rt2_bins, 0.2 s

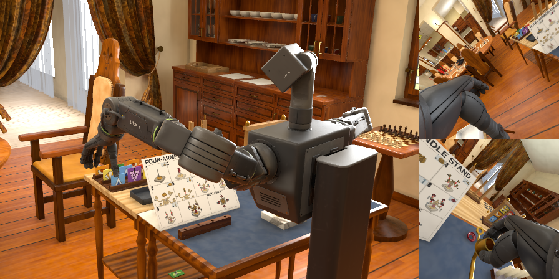R 512 -487 226, 18 -17 -97, 83 -49 24, 19, tips 12 23 104, 20 54 106, 5 55 105, -9 36 47, -18 35 43. L 342 454 475, 0 0 -100, -100 0 0, 81, tips 13 10 103, 18 -89 104, 3 -90 105, -11 -90 102, -24 -88 86. Base. Camera -689 1126 918, 67 -69 -28, -71 -70 3

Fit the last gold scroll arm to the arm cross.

0 129 126 123 139 135 129 241 128 128 128 128 128 128 128 128 128 128 128 128 128 128 128 128 128 128 128 128 128 0 128 128 128 128 128 128 128 128 128 128 128 128 128 128 128 128 128 128
